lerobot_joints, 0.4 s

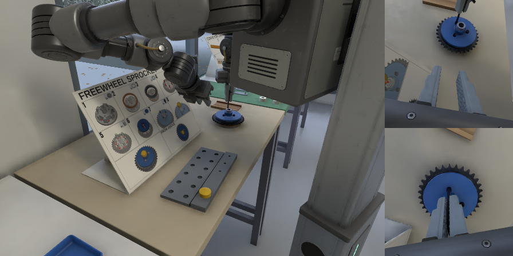R joints 99 17 -127 115 -55 -6 -144, 435 -153 980, 0 1 -100, -53 -85 -1, 5. L joints 79 35 -112 136 -24 -39 -91, 374 38 1030, 24 -66 -71, -94 -34 0, 24. Torso joints 872. Base. Camera -264 600 1358, 70 -56 -45, -63 -78 0
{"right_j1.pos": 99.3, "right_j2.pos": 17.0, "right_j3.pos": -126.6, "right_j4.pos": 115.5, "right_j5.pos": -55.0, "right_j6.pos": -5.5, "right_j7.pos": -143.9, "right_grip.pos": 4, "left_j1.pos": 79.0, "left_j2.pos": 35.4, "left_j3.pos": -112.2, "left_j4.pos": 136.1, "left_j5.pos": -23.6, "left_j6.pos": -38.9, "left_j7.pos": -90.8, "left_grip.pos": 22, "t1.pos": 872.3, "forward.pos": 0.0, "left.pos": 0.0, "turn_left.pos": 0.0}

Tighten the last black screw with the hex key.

{"right_j1.pos": 97.3, "right_j2.pos": 17.9, "right_j3.pos": -124.3, "right_j4.pos": 115.0, "right_j5.pos": -57.3, "right_j6.pos": -6.6, "right_j7.pos": -118.7, "right_grip.pos": 0, "left_j1.pos": 79.0, "left_j2.pos": 35.3, "left_j3.pos": -112.2, "left_j4.pos": 136.0, "left_j5.pos": -23.7, "left_j6.pos": -38.8, "left_j7.pos": -90.7, "left_grip.pos": 22, "t1.pos": 872.3, "forward.pos": 0.0, "left.pos": 0.0, "turn_left.pos": 0.0}
